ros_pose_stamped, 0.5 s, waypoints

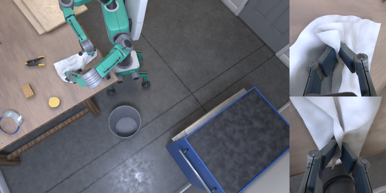R 278 110 817, 0 -28 -96, 3 -96 28, 3. L 507 258 810, 46 -54 -70, 45 -54 71, 3. Base. Camera 124 1041 2225, -13 -30 -95, -97 25 5
right_pose: {position: {x: 0.2775, y: 0.1103, z: 0.8173}, orientation: {x: 0.990, y: 0.015, z: 0.000, w: 0.142}}
right_gripper: {position: 0.0027}
left_pose: {position: {x: 0.5071, y: 0.2583, z: 0.8097}, orientation: {x: 0.867, y: 0.317, z: 0.132, w: 0.362}}
left_gripper: {position: 0.0031}
base: {forward: 0.0000, left: 0.0000, turn_left: 0.000}

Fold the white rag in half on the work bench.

right_pose: {position: {x: 0.2775, y: 0.1103, z: 0.8173}, orientation: {x: 0.990, y: 0.015, z: 0.000, w: 0.143}}
right_gripper: {position: 0.0180}
left_pose: {position: {x: 0.5071, y: 0.2583, z: 0.8097}, orientation: {x: 0.867, y: 0.317, z: 0.131, w: 0.362}}
left_gripper: {position: 0.0184}
base: {forward: 0.0009, left: 0.0001, turn_left: 0.000}
